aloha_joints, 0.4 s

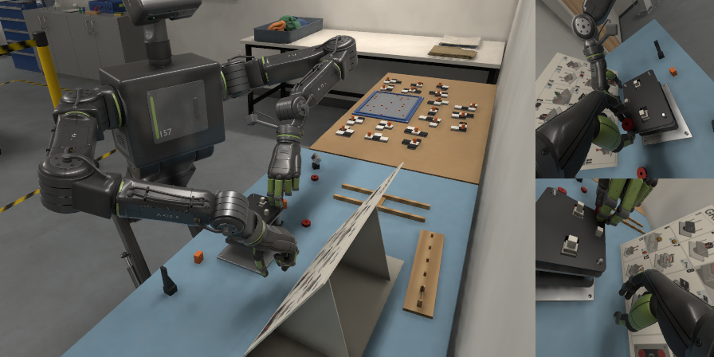R joints 87 25 -100 79 114 -48 -42, 518 -13 58, 0 0 -100, 11 99 0, 31, tips 15 24 125, 24 70 125, 6 69 125, -10 40 66, -21 39 59. L joints 112 53 -118 131 72 -42 35, 389 105 130, 1 0 -100, -63 78 -1, 26, tips 15 -27 124, 24 -66 126, 6 -68 126, -10 -40 66, -22 -39 59. Torso joints 375. Base. Camera 1053 -429 673, -69 52 -50, 61 79 -2
[1.961, 0.921, -2.051, 2.280, 1.265, -0.725, 0.611, 0.27, 0.015, -0.027, 0.124, 0.024, -0.066, 0.126, 0.006, -0.068, 0.126, -0.010, -0.040, 0.066, -0.022, -0.039, 0.059, 1.521, 0.442, -1.753, 1.374, 1.987, -0.833, -0.727, 0.32, 0.015, 0.024, 0.125, 0.024, 0.070, 0.125, 0.006, 0.069, 0.125, -0.010, 0.040, 0.066, -0.021, 0.039, 0.059, 0.375, 0.000, 0.000, 0.000]

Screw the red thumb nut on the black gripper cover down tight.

[1.960, 0.918, -2.048, 2.278, 1.265, -0.732, 0.622, 0.04, 0.016, -0.041, 0.121, 0.023, -0.056, 0.123, 0.006, -0.059, 0.123, -0.010, -0.040, 0.065, -0.021, -0.039, 0.058, 1.522, 0.442, -1.753, 1.375, 1.986, -0.833, -0.725, 0.32, 0.015, 0.024, 0.125, 0.024, 0.070, 0.125, 0.006, 0.069, 0.125, -0.010, 0.040, 0.066, -0.021, 0.039, 0.059, 0.375, 0.000, 0.000, 0.000]
